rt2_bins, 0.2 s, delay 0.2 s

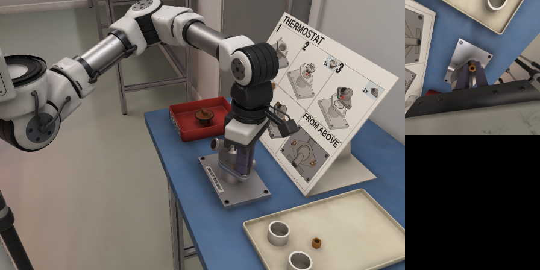R 601 -249 85, 0 0 -100, -88 -47 0, 14. Camera 231 -688 568, 42 69 -58, 86 -52 0

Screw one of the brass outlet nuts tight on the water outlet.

0 128 128 128 128 128 67 233
